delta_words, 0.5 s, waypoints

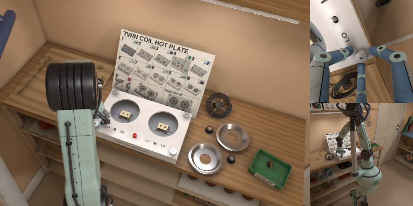R -198 955 597, 0 100 1, -96 0 -28, 36, tips 0 -26 147, 23 13 147, -23 13 147. Base. Camera 1030, 4 80 60, 100 -5 0

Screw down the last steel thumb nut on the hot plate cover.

R right 0 ccw 65 tipright 1t500500500i499500500m501500499
